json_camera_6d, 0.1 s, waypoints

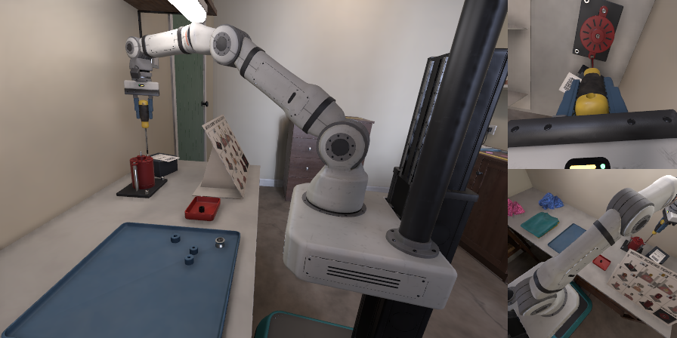R -409 -200 882, -7 94 32, -95 3 -30, 31. Base. Camera 1164, 6 -95 -31
{"arm": {"position": [-0.409, -0.200, 0.882], "rotation": [0.294, 0.327, -0.898, -0.953, 0.031, -0.301], "gripper": 0.031}, "base": [0.000, 0.000, 0.000]}

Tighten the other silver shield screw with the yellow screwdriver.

{"arm": {"position": [-0.408, -0.198, 0.883], "rotation": [0.286, 0.327, -0.901, -0.956, 0.031, -0.293], "gripper": 0.022}, "base": [0.000, 0.000, -0.001]}
